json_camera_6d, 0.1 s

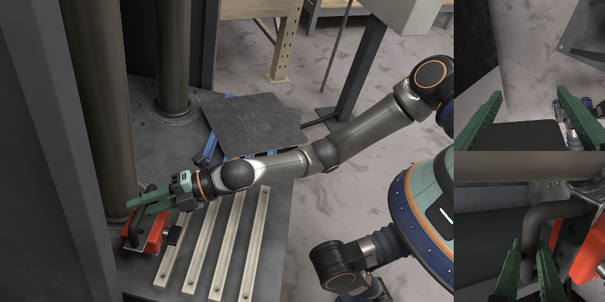R -192 122 787, -94 32 12, 33 74 59, 19. L 175 414 388, -10 72 69, -28 -69 67, 80. Camera 1334, 10 -72 -69
{"right": {"position": [-0.192, 0.122, 0.787], "rotation": [-0.102, -0.593, 0.799, 0.328, 0.738, 0.589], "gripper": 0.019}, "left": {"position": [0.175, 0.414, 0.388], "rotation": [-0.955, 0.131, -0.267, -0.281, -0.686, 0.670], "gripper": 0.080}}

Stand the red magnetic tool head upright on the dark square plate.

{"right": {"position": [-0.190, 0.120, 0.783], "rotation": [-0.102, -0.592, 0.799, 0.326, 0.739, 0.589], "gripper": 0.000}, "left": {"position": [0.176, 0.413, 0.387], "rotation": [-0.955, 0.130, -0.268, -0.281, -0.687, 0.670], "gripper": 0.080}}
